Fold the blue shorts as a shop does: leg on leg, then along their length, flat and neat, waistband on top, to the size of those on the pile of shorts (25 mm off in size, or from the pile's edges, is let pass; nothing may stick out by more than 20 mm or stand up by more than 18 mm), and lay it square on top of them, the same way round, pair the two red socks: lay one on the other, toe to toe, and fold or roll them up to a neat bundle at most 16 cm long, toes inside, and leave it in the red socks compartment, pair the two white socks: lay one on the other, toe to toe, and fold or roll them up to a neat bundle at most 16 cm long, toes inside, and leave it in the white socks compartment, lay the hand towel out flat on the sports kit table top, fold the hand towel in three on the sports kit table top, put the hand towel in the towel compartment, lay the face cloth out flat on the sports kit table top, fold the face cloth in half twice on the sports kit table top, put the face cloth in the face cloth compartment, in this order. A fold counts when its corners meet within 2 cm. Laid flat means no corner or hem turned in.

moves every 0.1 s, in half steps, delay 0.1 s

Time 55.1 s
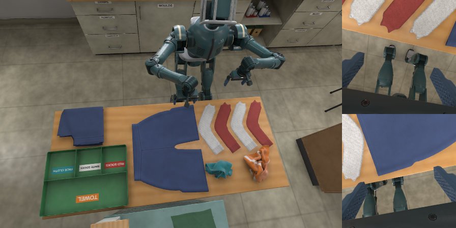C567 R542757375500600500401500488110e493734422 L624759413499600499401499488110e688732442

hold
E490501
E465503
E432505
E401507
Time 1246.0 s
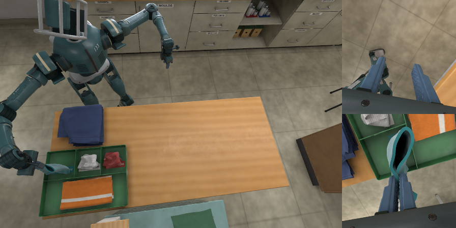C567 R352763280499600500504500400005e311731337 L515789466501600499535499406044e486735537

R503484492500506500500
R503488493500504500500
hold
R502498498500502500500
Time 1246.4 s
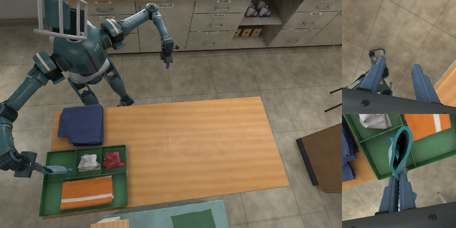C567 R353759278500600500499500400005e314730336 L515789466501600499535499406044e486735537

hold
R500500500
hold
hold
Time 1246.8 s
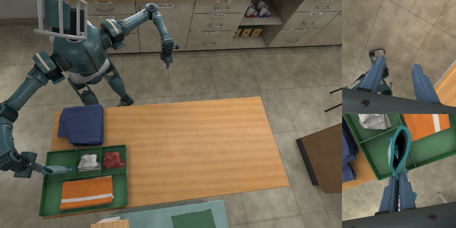C567 R353759278500600500498500400005e314729336 L515789466501600499535499406044e486735537

hold
hold
hold
hold
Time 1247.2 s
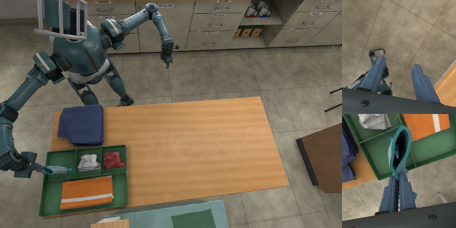C567 R353759278500600500498500400005e314729336 L515789466501600499535499406044e486735537

hold
hold
R504498501
R510498501500498500500
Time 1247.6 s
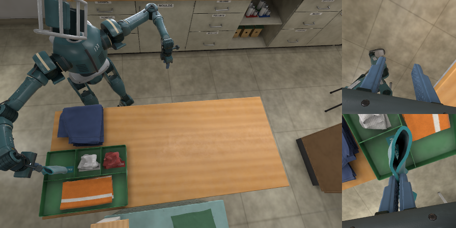C567 R353759278500600500498500400005e314729336 L515789466501600499535499406044e486735537

R516498500500496500500
R518498499500494500500
R518496499500494500500
R518496497500496500500
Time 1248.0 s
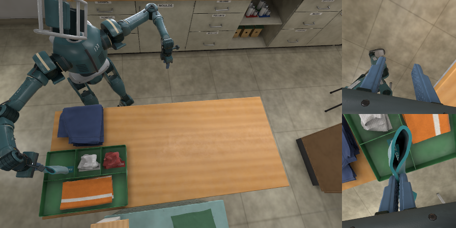C567 R355759278500600500500500400005e316729335 L515789466501600499535499406044e486735537

R515498494500496500500
R513500492500494500500
R511500492500494500500
R511500490500492500500
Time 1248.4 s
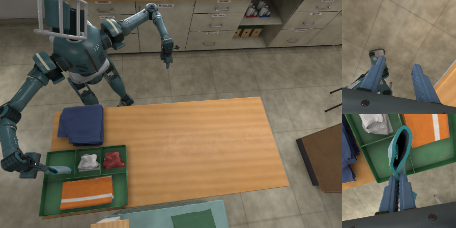C567 R359758277500600500505500400005e320729334 L515789466501600499535499406044e486735537

R514498488500492500500
R514498486500494500500
R510500488498494500500
R505502491
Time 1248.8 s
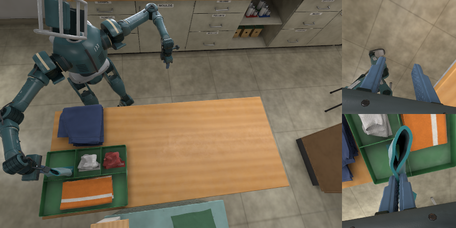C567 R362758274500600501510501401005e324728333 L515789466501600499535499406044e486735537

R501500494500498500500
hold
hold
hold
